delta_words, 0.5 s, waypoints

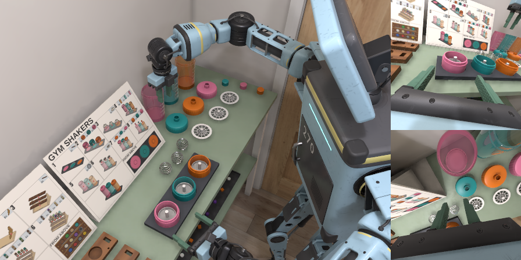R -120 915 1016, 1 100 -1, 65 0 76, 36. L -27 1056 539, -72 23 66, 67 0 74, 96. Base. Camera 1106, 0 74 68, 100 0 0

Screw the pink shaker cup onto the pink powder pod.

R left 54 down 14 away 88 tipaway 1 cw 13 L left 8 cw 1
